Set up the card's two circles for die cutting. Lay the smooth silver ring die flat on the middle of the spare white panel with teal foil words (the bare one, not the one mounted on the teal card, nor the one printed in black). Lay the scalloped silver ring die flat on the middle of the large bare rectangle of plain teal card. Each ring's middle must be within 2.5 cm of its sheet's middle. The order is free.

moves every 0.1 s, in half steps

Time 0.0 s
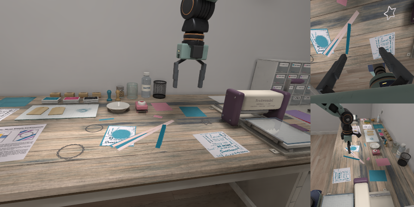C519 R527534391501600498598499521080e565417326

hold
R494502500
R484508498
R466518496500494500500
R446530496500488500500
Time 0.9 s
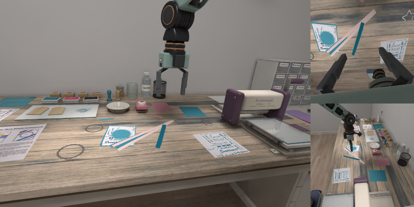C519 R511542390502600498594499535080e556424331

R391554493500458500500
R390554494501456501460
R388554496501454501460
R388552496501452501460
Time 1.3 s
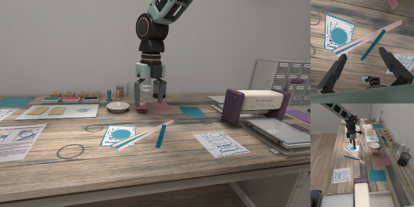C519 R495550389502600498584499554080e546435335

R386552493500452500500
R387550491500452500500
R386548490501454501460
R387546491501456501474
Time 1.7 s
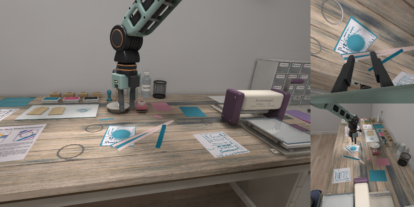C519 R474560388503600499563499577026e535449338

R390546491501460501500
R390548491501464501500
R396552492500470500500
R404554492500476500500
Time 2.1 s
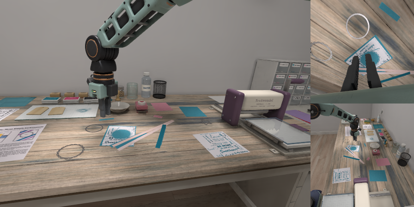C519 R456568386503600500545499589014e525466338

R418556492
R436552497501492501500
R456544497
R473534498
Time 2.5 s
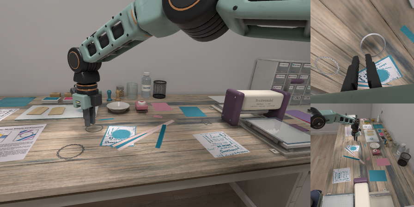C519 R444576385503600500539499592014e517485334

R487524498
hold
hold
hold
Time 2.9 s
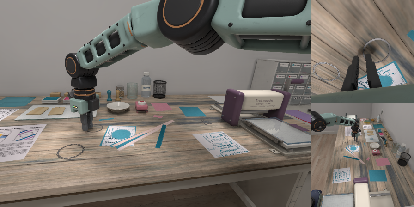C519 R442580385502600500539499592014e515490334

hold
R500506503
R500512506
R500518506
R500518503
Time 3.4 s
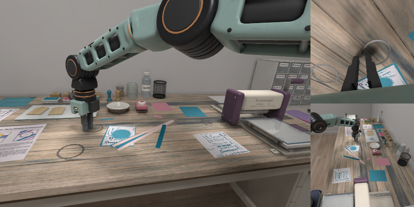C519 R442581386502600500539499592014e515492333

R500516500
R500516500
hold
R500512500
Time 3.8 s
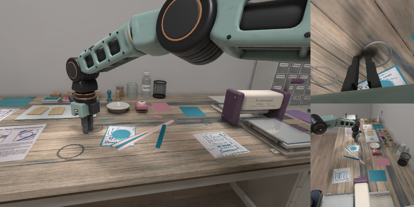C519 R442583386502600500539499592014e515495333

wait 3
R500514500
hold
hold
R500514500500500500493
R500516500
hold
hold
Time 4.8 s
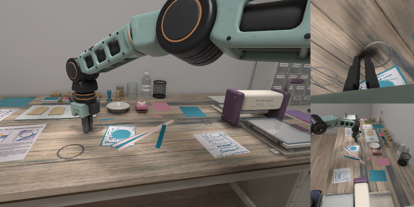C519 R442583386502600500539499592005e515495333

hold
hold
R500512500
hold
hold
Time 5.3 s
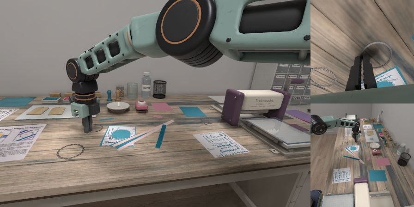C519 R442583386502600500539499592005e515496333

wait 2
R500510500
R500498500
R500482500
R501458499
R501440499
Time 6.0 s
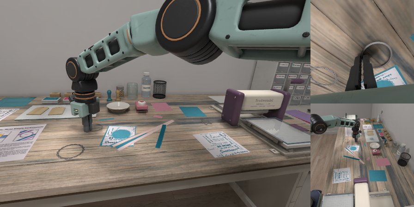C519 R442582386502600500539499592005e515493333

R501448499
R501472499
hold
hold
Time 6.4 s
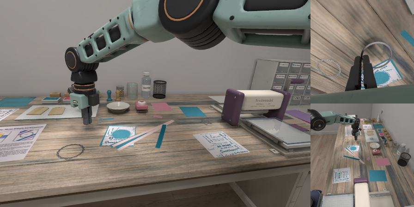C519 R442575386502600500539499592005e516487334

hold
hold
R504486499
R514472498500502500500
R543460495500508500500
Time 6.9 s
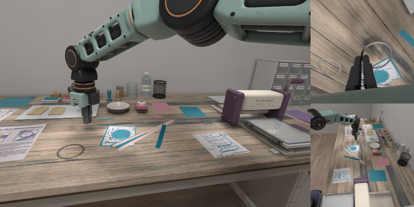C519 R443574386502600500539499592005e516485334

R574456491500514500500
R605464489500522500500
R626472485500530500500
R638484485500536500500
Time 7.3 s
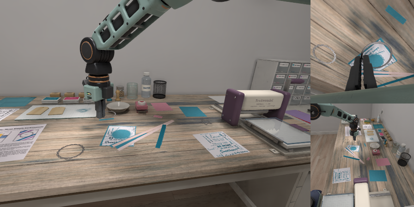C519 R455568385502600500547499588005e525463337

R643488485499540499500
R642494487499542499500
R640498488499544499500
R640500488499546499500
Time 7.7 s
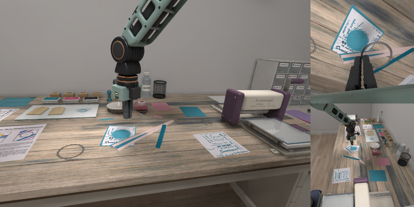C519 R481566383502600500568499573005e536446337

R642502487500546500500
R642502487500548500500
R640500485500546500500
R640500485499544499500
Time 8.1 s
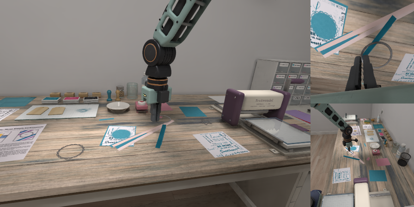C519 R501567381502600499583499555005e546435336

R642502484499542499500
R641508483499540499500
R639512484500536500500
R636522484500530500500
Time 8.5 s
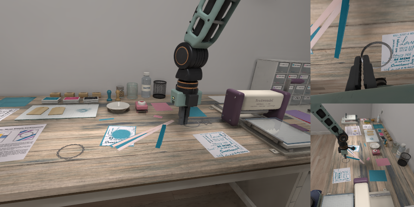C519 R524568379502600499594499534005e556429336

R629532485500524500500
R609548487
R582558491
R551554493
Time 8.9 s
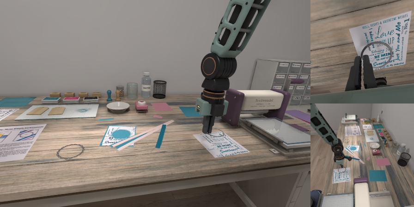C519 R546575377501600498598499521005e564430340

R528544495
R511526497
hold
hold
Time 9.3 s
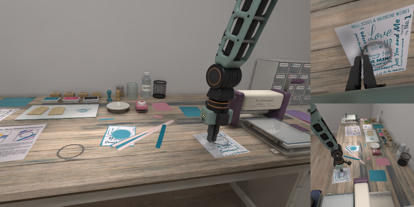C519 R550581376501600498598499521005e565434344

hold
R503504500
R506510500
R506512500
R504508499500500500504
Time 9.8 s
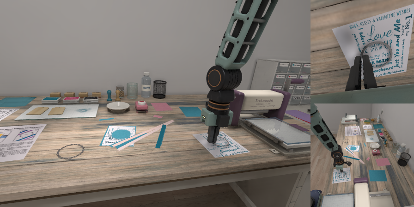C519 R550582376502600498598499521005e565435344

R501504499
hold
hold
hold
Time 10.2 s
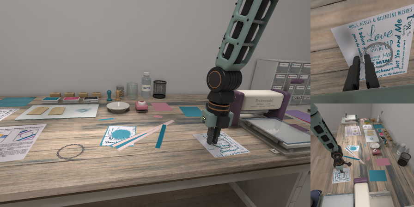C519 R550583376502600498598499521010e565435345

hold
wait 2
R500490500
R497476500
R486456500
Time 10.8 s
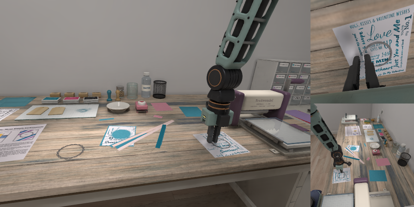C519 R550581376502600498598499521010e565434344

R468440498
R437436491
R406440485500498500500e463468455
R383454478
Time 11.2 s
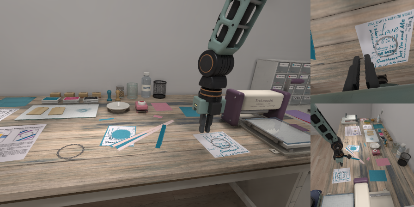C519 R539571375501600498598499522010e562428337

R372468475
R368478474500496500500
R366484472
R368490471500496500500
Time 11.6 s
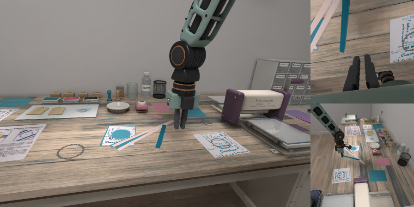C519 R518567370502600498597499523010e551427331

R371494468500496500506
R369498470
R368500471500496500500
R365500474
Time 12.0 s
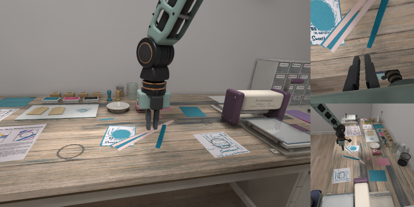C519 R496567365502600498597498525013e539431326

R362500474500496500500
R361500472
R359500471500496503500
R361502469
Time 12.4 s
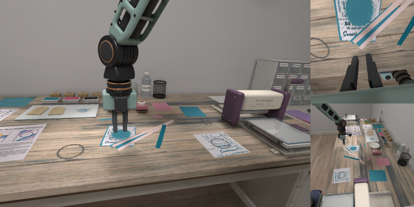C519 R476567361502600498596498527016e527439322

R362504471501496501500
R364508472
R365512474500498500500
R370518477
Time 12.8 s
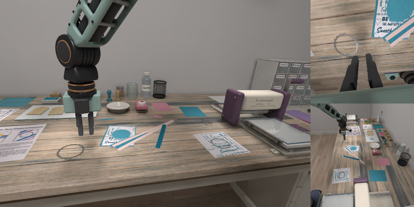C519 R450568356502600498596499528016e516450318

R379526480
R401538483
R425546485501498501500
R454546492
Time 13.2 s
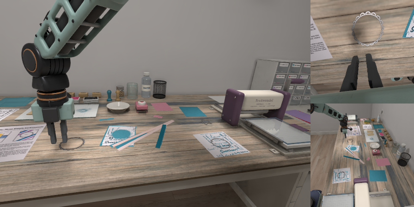C519 R434575353502600498596498529016e507466315

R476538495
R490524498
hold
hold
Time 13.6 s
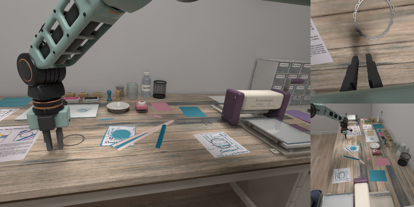C519 R432579353502600499596499529016e505472315

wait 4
R500498500
hold
hold
R505490509500502500500
R512482522500504500500
R528478550500508500500
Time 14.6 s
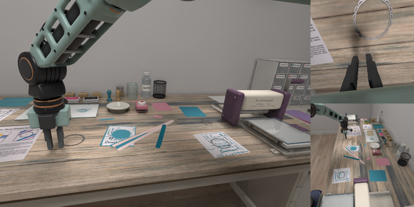C519 R432577354501600499596499528016e505472315

R543484578500510500500
R553496591500512500500
R550508585500512500500
R538516560
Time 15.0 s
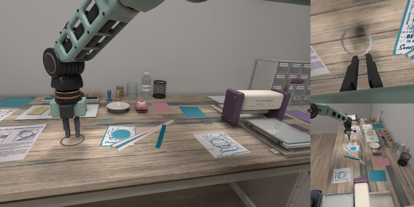C519 R440576367501600499597499523016e510471322

R522518537
R511512517
R504506507
hold
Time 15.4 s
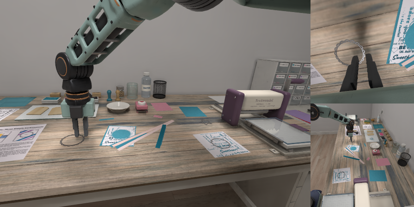C519 R443579372501600499598499521016e511474325

hold
hold
R503510503
R506520506
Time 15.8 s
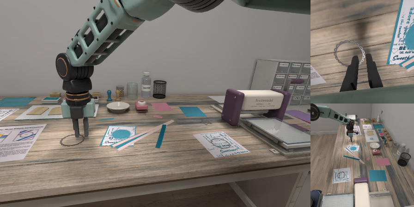C519 R443579372501600499598499521016e511474325

R507526507
R504522504
R501518501
R501516499
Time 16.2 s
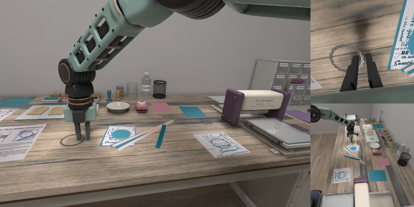C519 R443583373501600499598499521016e511477325

hold
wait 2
R501516499499500499492
R501518499
hold
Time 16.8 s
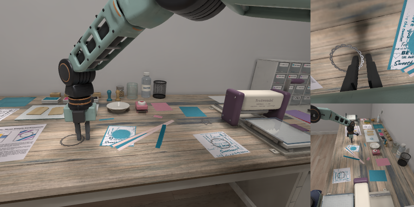C519 R443583373502600498598499521009e511477326

R501518499500500500500
hold
hold
hold
R501516499
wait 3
R501514499
R501502499
R501488499
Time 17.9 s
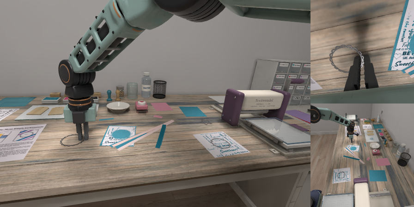C519 R443583373501600498598499521007e511478326

R501464499
R500444500
R500450500
R500470500
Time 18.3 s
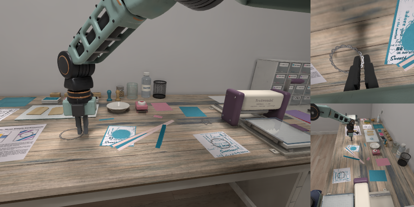C519 R443578373501600498598499521008e511473325

hold
hold
hold
hold
R504488502
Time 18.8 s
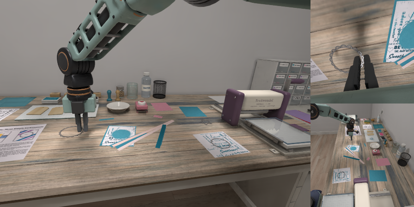C519 R443575373501600498598499521008e512472325

R511474506
R533462524
R558458541
R585462560
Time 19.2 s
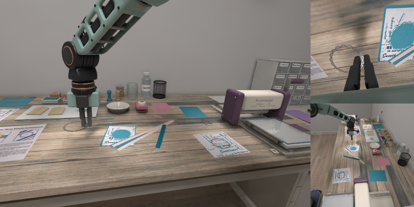C519 R447571376501600498598499521008e514466326

R604472569
R613480572
R614486574
R614492574
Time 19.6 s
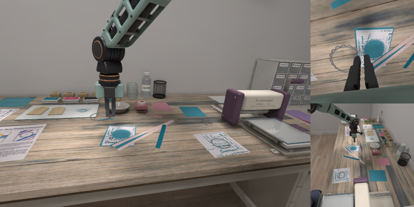C519 R465567388501600498598499521008e524458333

R614496574
R614498577
R612498578
R612496578
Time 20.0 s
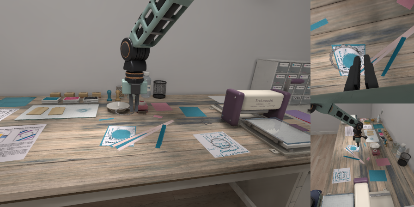C519 R484566401501600498598499521008e534455340

R610494578
R612496578
R612498578
R615502578
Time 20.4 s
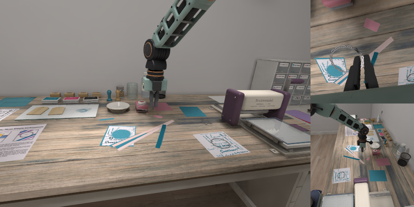C519 R500566412501600498598499521008e544455347

R615502578
R614504577
R615504575
R614506577
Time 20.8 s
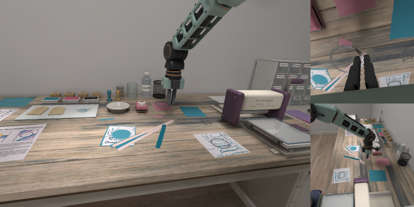C519 R521567427501600498598499521008e555458354

R614506577
R612510578
R611514579
R607524575
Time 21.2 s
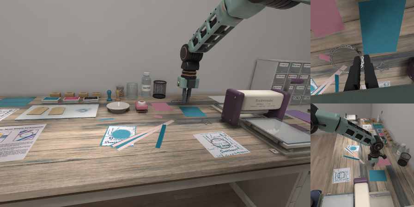C519 R539568440501600498598499521008e565465360

R600534568
R581546553
R561552538
R538550522
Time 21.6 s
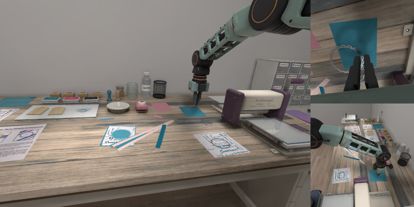C519 R554575450501600498598499521008e573479365

R521540510
R508524503
hold
hold
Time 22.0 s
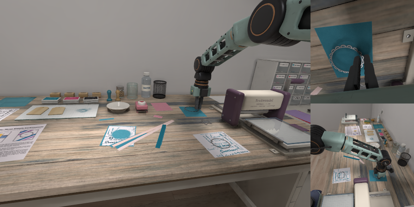C519 R556580452501600498598499521008e574484366

hold
R504506502
R508514503
R508516503
R506512503500500500503
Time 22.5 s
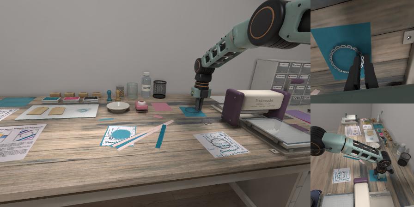C519 R557582452501600498598499521008e574486366

hold
hold
R500500500
hold
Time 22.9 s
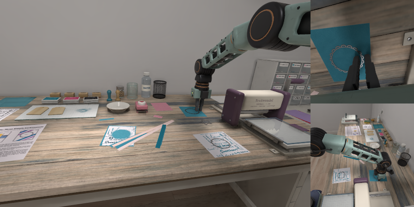C519 R558583452501600498598499521011e574487366

hold
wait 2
R499488499
R500474497
R500446497
